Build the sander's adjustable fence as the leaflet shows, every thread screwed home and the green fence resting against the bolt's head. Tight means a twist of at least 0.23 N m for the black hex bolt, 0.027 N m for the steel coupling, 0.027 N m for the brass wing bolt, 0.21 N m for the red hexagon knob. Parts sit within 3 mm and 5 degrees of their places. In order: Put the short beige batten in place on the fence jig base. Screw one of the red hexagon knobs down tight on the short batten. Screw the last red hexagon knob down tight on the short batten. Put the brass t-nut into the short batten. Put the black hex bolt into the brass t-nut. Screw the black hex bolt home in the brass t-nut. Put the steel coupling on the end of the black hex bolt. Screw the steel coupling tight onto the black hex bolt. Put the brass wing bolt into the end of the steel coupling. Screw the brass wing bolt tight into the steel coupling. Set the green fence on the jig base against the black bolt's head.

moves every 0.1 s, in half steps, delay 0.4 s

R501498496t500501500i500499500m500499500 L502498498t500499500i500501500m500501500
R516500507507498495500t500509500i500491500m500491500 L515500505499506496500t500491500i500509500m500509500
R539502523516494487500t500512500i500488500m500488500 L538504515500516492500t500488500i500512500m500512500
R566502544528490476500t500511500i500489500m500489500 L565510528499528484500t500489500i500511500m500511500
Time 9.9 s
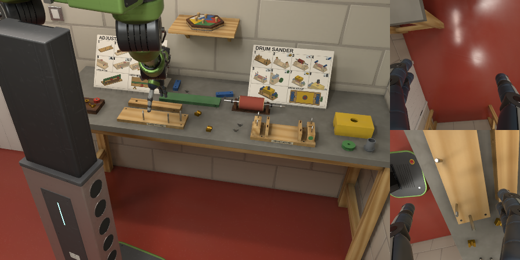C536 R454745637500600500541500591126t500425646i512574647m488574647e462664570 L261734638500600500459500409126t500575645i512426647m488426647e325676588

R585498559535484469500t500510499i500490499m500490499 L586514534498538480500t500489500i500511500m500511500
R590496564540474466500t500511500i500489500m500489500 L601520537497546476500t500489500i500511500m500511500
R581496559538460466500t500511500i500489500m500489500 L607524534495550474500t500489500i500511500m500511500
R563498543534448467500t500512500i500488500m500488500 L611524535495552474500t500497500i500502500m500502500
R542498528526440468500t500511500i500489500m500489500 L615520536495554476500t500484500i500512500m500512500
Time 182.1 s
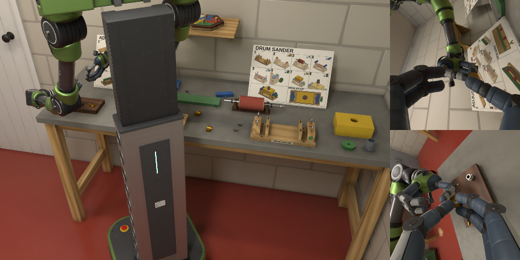C536 R363737684431566472536566566001t500490646i512509647m488508647e460708645 L353738673588468535508582557028t500523629i512478631m488478631e364714588

R509494487
hold
L501498498
hold
hold
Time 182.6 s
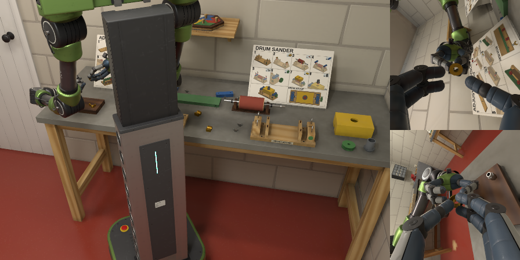C536 R368732678414541471517578560001t500490646i512509647m488508647e470714636 L357736674588468534508582557028t500523629i512478631m488478631e367715587

hold
R502498497
R501498496
R501498496
hold
hold
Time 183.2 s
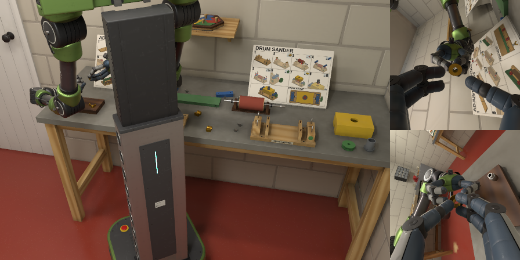C536 R368732678413540471516579560001t500490646i512509647m488508647e470714635 L357736674588468534508582557028t500523629i512478631m488478631e367715587

L512494504
L521490508501500498500
L529490511
L527490510502500497500
L526490509
L523492506
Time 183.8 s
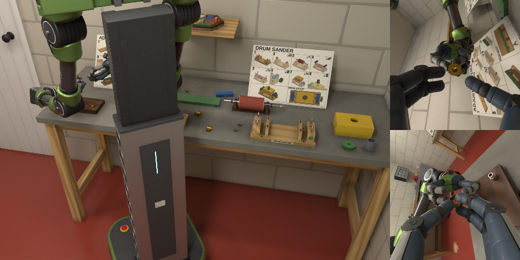C536 R368732677413540471516579560001t500490646i512509647m488508647e470714635 L358736674588468535508582557028t500523629i512478631m488478631e367715587

L519494504
L515496503
hold
L506498499
hold
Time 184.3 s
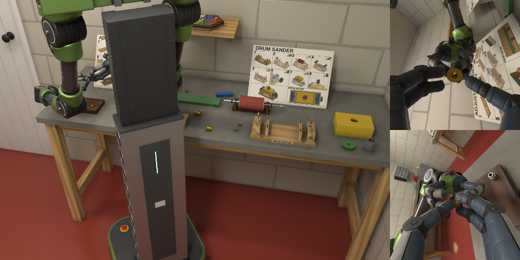C536 R368732677413540471516579560001t500490646i512509647m488508647e470714635 L363734676588466534509581558028t500523629i512478631m488478631e369716586

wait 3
L503498500t500496500i500504500m500504500
Lt500495500i500505500m500505500
Lt500495500i500505500m500505500
Lt500495500i500505500m500505500
Lt500495500i500505500m500505500
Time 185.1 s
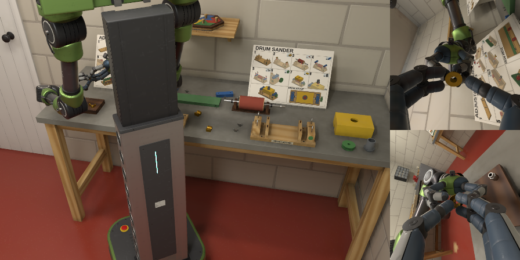C536 R368732677413540471516579560001t500490646i512509647m488508647e470714635 L364734677588466534509581557027t500523629i512478631m488478631e370716585

Lt500501500i500505500m500505500
Lt500501500i500500499m500506500
Lt500498499i500501499m500501499
Lt500494498i500501499m500501499
Li500502499m500500499
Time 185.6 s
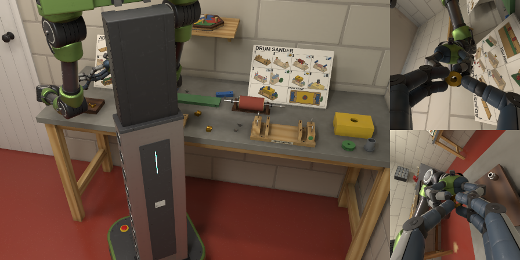C536 R368732677413540471516579560001t500491645i512510647m488508647e470714635 L364734677588466534509581557016t500517630i512484631m488484631e370716585

Lt500497498
Lt500498499i500503499m500502499
hold
hold
Lt500499500
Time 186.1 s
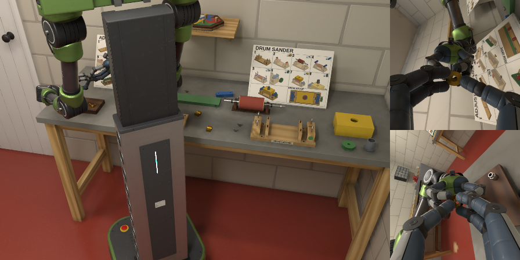C536 R368732677413540471516579560001t500491645i512510647m488508646e470714635 L364734677588466534509581557012t500515629i512486630m488485631e370716585

R504500498
hold
R506498499
Li500501500
hold
hold
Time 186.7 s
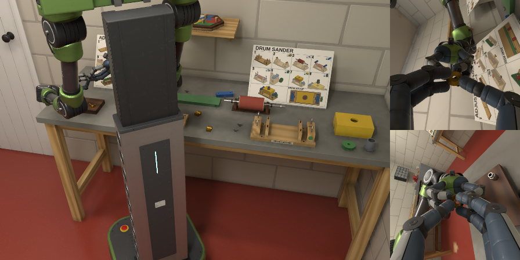C536 R368732677413540471516579560001t500491645i512510647m488508646e470714635 L364734677588466534509581557010t500514628i512487630m488486630e370716585

Rt500501499i500498499
Rt500501500i500499500m500499500
Rt500499500i500502500m500502500
Rt500497500i500503500m500503500
Rt500496500i500504500m500505500
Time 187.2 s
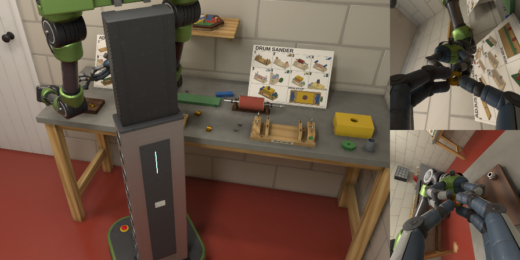C536 R368732677413540471516579560002t500490645i512510647m488508647e470714635 L365734677588466534509581557010t500514629i512487630m488486630e370716585

Rt500496500i500504500
Rm500504500
Ri500501500
Ri500499500
hold
R504498498
R507498500
R516494502
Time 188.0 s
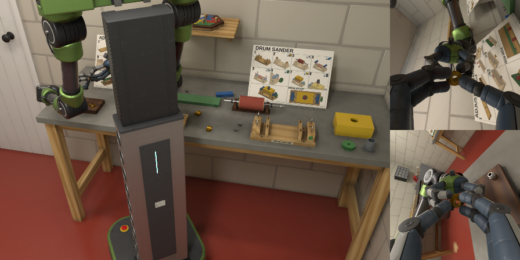C536 R368732677413540471516579560012t500485645i512514647m488514646e470714635 L365734677588466534509581557010t500514629i512487630m488486630e370716585

R523492506
R535486510
R544482514
R542480513
R530486509
hold
R506498499
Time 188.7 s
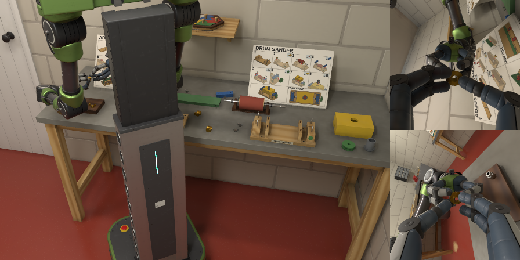C536 R371731678413540471516579560012t500485645i512514647m488514646e472714634 L365734677588466534509581557010t500514629i512487630m488486630e370716585

hold
hold
L489506475493506513500
L476516448484510526500
L458524418474512540500
L449530399466512547500
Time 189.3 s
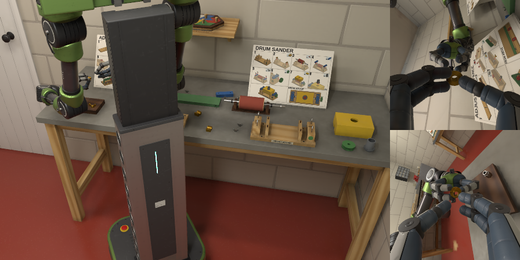C536 R377728680413540471516579560012t500485645i512514647m488514646e474715634 L365734677588466534509581557010t500514629i512487630m488486630e370716585

L442534389464510553500
L439538382466510557500t500498499
L438536381473512562500i500501499
L440534381476514564500m500502499
L442528382479516566500
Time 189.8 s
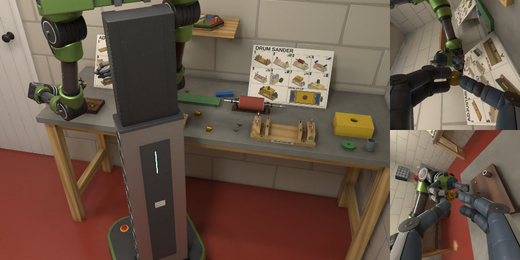C536 R377728680413540471516579560012t500485645i512514647m488514646e474715634 L359738666594487532496588547010t500514629i512487630m488486630e371717582

L446522380481518568500
L446516380479518564500i500501500m500501500
L446512380476516561500
L446504380471512553500
L447498375468504548500
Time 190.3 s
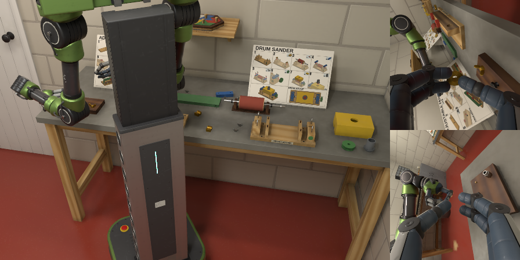C536 R377728680413540471516579560012t500485645i512514647m488514646e474715634 L346747642591534524460586531009t500513628i512488630m488487630e374718576

L449494375465496542500
L452492372463486535500
L457490368459476530500
L462488364457466526500
L469488365455462525500
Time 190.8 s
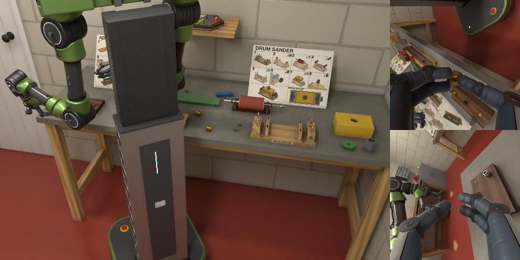C536 R377728680413540471516579560012t500485645i512514647m488514646e474715634 L334750617570571507430568522008t500513628i512488630m488487630e381719570

L474490368452460522500
L475490371450462521500
L472490374447466519500
L472488381447470519500
L472484391448474514500
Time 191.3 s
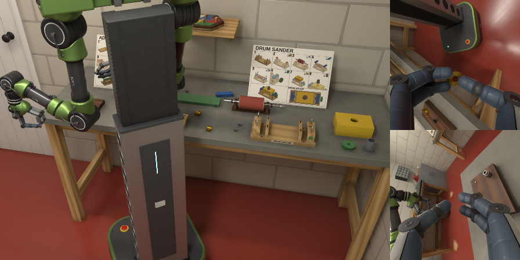C536 R377728680413540471516579560012t500485645i512514647m488514646e474715634 L324748590553585496416553491008t500513628i512488630m488487630e387719568

L478480403453480513500
L485478415459484510500
L491476430465486507500
L495478445471490506500
L497484466480494503500
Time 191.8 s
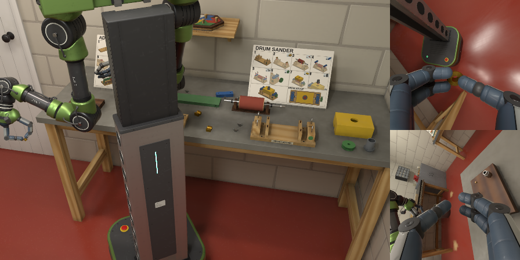C536 R377728680413540471516579560012t500485645i512514647m488514646e474715634 L318746565544587478417531454008t500513628i512488630m488487630e388719568

Lt500499500
hold
hold
hold
hold
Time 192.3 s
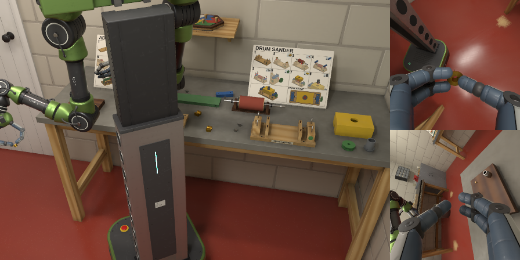C536 R377728680413540471516579560012t500485645i512514647m488514646e474715634 L315742550543582463421514440008t500513628i512488630m488487630e387719568

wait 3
B500499498
B499495492
B498490482
B498485471
B497480462
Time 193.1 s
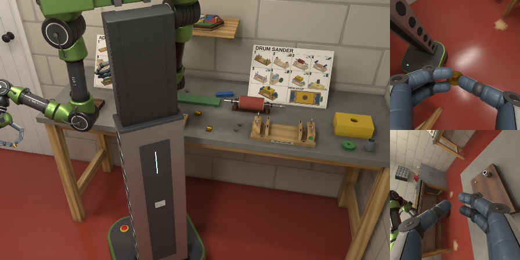C536 R377728680413540471516579560012t500485645i512514647m488514646e474715634 L315742550543582461421513440008t500513629i512488630m488487630e386719568

B496476453
B495471445
B494468438
B493464432
B492462426
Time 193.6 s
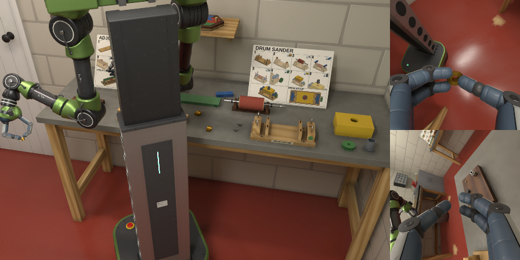C536 R394728688411540479522579558012t500485645i512514647m488514646e484715633 L320742564539582457416513448008t500513629i512488630m488487630e392719574

B492459421
L503498497 B491458418
B491457417
B491457416
B491457416
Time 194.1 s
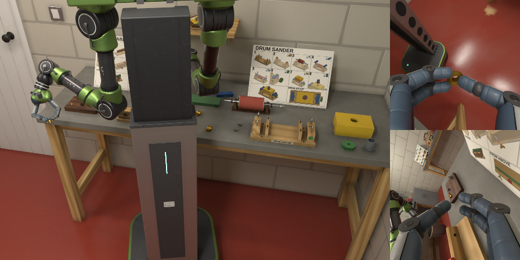C536 R442728699408540501535579551012t500485645i512514647m488514646e515715624 L341742597528581449406513470008t500513629i512488630m488487630e412719588

B491458418
B492459421
B493461426
B493464431
B494468437
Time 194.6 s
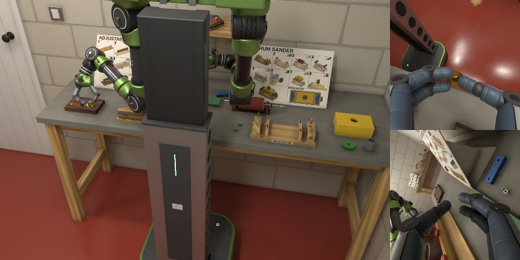C536 R504728697413540529549579538012t500485645i512514647m488514646e550715604 L376742630511581443401513500008t500513629i512488630m488487630e441719600

B495471444
B496475452
B496480461
B497485470
B498490480
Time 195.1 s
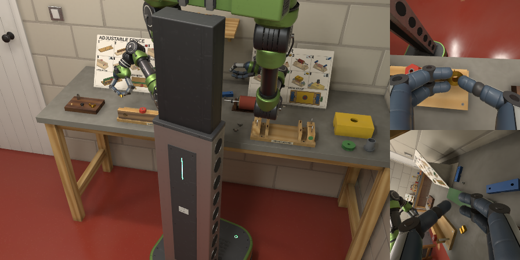C536 R554728680423540550557579524012t500485645i512514647m488514646e575715577 L413742648496582442404513525008t500513629i512488630m488487630e469719603

B500495490
hold
hold
hold
hold
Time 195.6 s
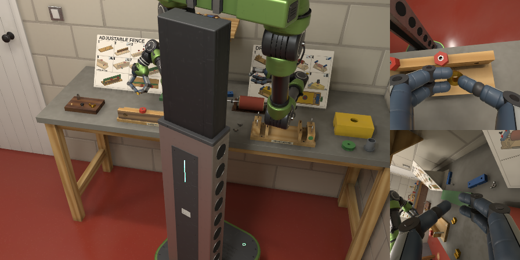C536 R574728668430540559559579518012t500485645i512514647m488514646e585715562 L430742652489582443408513536008t500513629i512488630m488487630e483719601

hold
hold
hold
hold
L488522503484496502500
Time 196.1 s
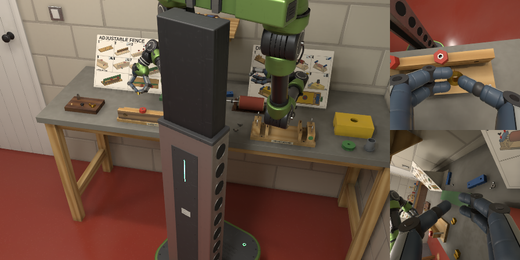C536 R574728669430540559559579517012t500485645i512514647m488514646e585715562 L430742653489582443408513536008t500513629i512488630m488487630e483719601

L474546506467494505500
L465566510451492507500
L461570510444492511500
L462566507440494512500
L465558504439496515500
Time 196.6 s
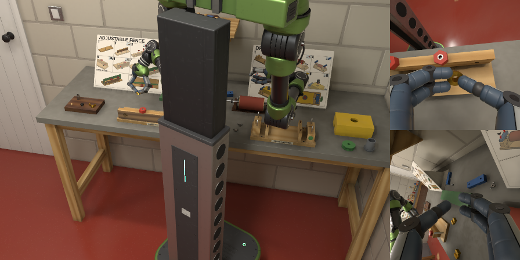C536 R574728668430540559559579517012t500485645i512514647m488514646e585715562 L429743653490579440407514534008t500513629i512488630m488487630e483719602

L467548503437500515500
L468540502439504515500
L473534498441506514500i500501500
L479534496446508512500
L486534493463506509500
